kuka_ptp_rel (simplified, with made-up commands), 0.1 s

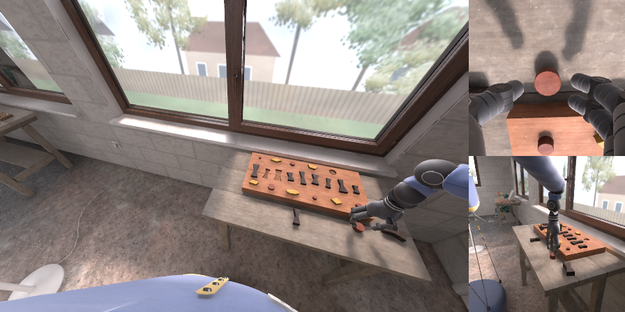R joints 95 69 -118 117 -68 -9 51, 582 -469 63, 0 0 -100, 8 100 0, 59, tips 0 -42 176, 15 40 178, -15 40 178. Torso joints 716. Base. Camera 133 15 795, 68 21 -71, 29 -96 -1

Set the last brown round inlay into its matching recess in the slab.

PTP_REL {A1 -0.71, A2 -0.42, A3 0.03, A4 -0.68, A5 0.60, A6 -0.13, A7 0.21}
GRIP(53.1)
SET_thumb({thumb_x 0.0, thumb_y 4.3, thumb_z 0.0})
SET_index({index_x 0.0, index_y -5.1, index_z 0.1})
SET_middle({middle_x 0.0, middle_y -5.1, middle_z 0.1})
